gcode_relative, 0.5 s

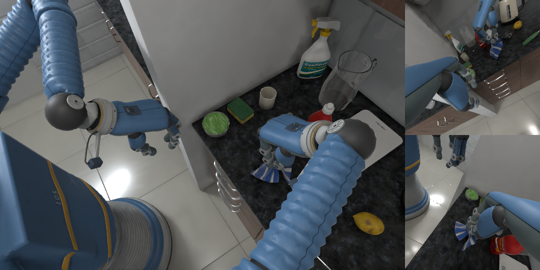R 772 -278 130, 0 -10 -99, 0 99 -10, 0, tips 27 66 198, 42 81 200, 13 81 199, -19 69 90. L 499 -46 162, -1 0 -100, -100 0 1, 36, tips 26 -43 198, 42 -105 200, 11 -106 199, -18 -65 107. Camera 488 -458 865, 17 46 -87, 85 -52 -10

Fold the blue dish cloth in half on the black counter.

T1 G91 G1 X0.3 Y5.8 Z-25.1 A-7.1 B0.1 C0.0 S0.0
T2 G91 G1 X-0.1 Y0.4 Z0.1 A0.0 B0.0 C0.0 S36.0
